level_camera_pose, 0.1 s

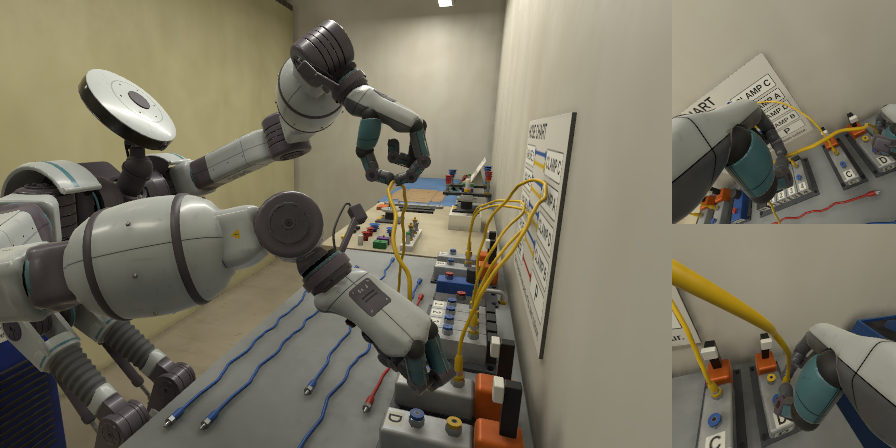R 108 312 476, 35 91 25, 60 -1 -80, 0, tips 24 42 133, 27 69 136, 9 56 79. L 101 89 687, 9 100 -1, -97 9 24, 0, tips 25 -47 133, 28 -65 135, 9 -56 79. Base. Camera 433, 0 22 98, 100 -1 0
R527578369535591525560499420000t500500500i500500500m500500500 L525522422509600499403509524000t500500500i500500500m500500500 B500500500

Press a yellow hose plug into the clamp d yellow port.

R532580368535590525559499419000t501510495i502489494 L529525421t501493496i501507496m500501500
